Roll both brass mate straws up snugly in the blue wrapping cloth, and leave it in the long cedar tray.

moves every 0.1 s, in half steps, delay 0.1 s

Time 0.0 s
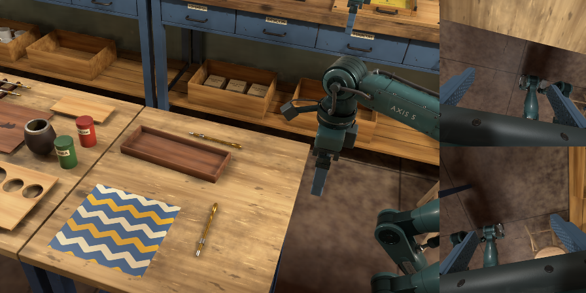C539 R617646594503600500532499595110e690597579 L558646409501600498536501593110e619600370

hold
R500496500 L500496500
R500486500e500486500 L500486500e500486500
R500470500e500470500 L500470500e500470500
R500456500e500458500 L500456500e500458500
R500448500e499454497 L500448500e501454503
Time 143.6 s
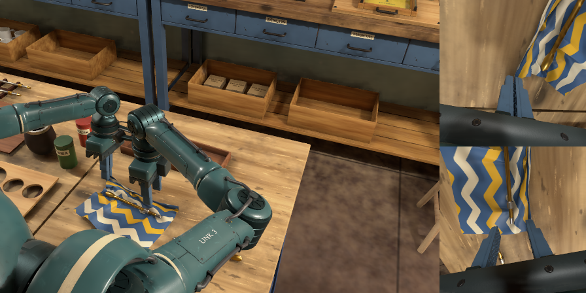C539 R466684427503600501531498595040e514639375 L431702464492598483465481408001e379636426

hold
hold
R492502505500502500503
R484506511500504500495
R477510514500506500500
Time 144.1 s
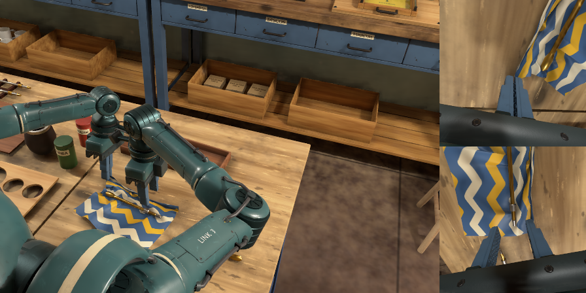C539 R465684427503600501532498595042e513639375 L431702464492598483465481408001e379636426

R476512516500506500488
R476514516500506500500
R477518514500506500496
R478522512500508500500
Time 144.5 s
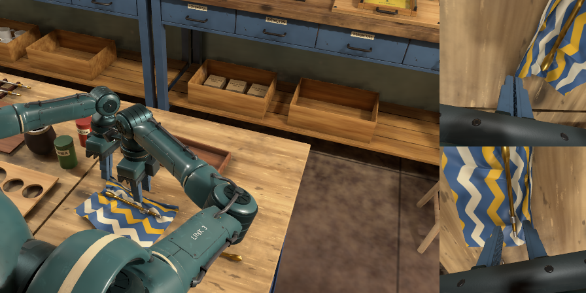C539 R459686431503600500536498593031e508640378 L431702464492598483465481408001e379636426

R479522510500508500496
R485522509500508500500
R487522509500508500496
R491522506500506500500
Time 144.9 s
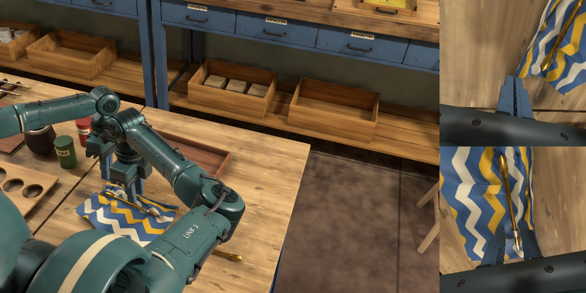C539 R455691433503600500541499591023e503642380 L431702464492598483465481408001e379636426

R493522503502506501500
R497522501500506500500
R500518500500504500500
hold
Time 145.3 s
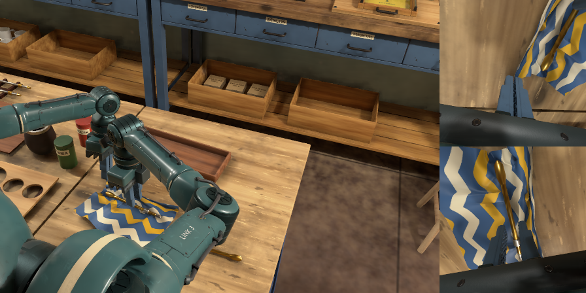C539 R453696434503600500545499589019e501644380 L431702464492598483465481408001e379636426

R500502500500500500503
hold
R500500500500500500497
hold
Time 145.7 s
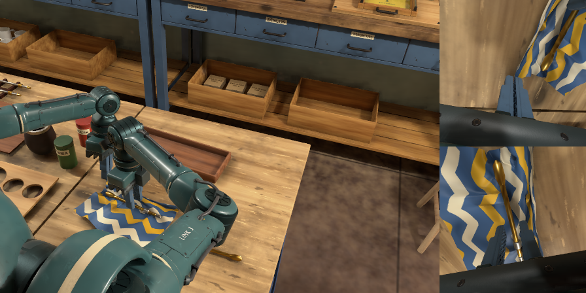C539 R453697434503600500545499589022e501644380 L431702464492598483465481408001e379636426

hold
hold
R500502500
R500504500
R500508500
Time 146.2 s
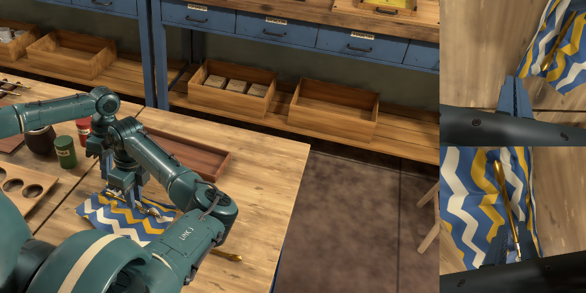C539 R453697434503600500546499589017e501644380 L431702464492598483465481408001e379636426

R500508500
R500508500
R500508500
R498510499
